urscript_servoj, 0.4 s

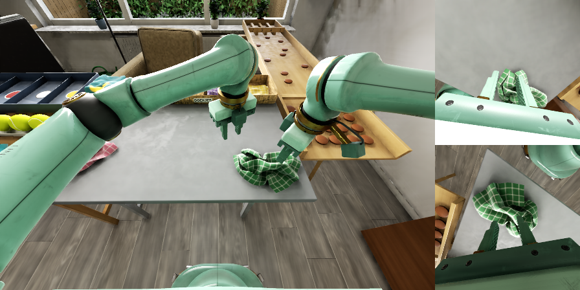R joints 111 51 -89 129 127 -109 69, 443 -186 882, 8 2 -100, -70 71 -4, 37. L joints 97 4 -74 86 122 -127 -32, 524 -43 879, 6 -5 -100, 41 -91 7, 35. Torso joints 181. Base. Head 0 52. Camera 216 0 1206, 62 0 -78, 0 -100 0
servoj([1.9424, 0.8868, -1.5526, 2.2479, 2.2105, -1.9088, 1.1960]) # right
rq_move(170) # right
servoj([1.7007, 0.0723, -1.2852, 1.5042, 2.1250, -2.2144, -0.5544]) # left
rq_move(173) # left
set_torso([0.181])
set_base([0.000, 0.000, 0.0000])
set_head([-0.0017, 0.9007])

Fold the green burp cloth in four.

servoj([1.9414, 0.8834, -1.6323, 2.3786, 2.1891, -1.8559, 1.4626]) # right
servoj([1.6782, 0.0178, -1.3028, 1.4856, 2.1774, -2.2701, -0.7127]) # left
rq_move(162) # left
set_head([-0.0034, 0.9005])
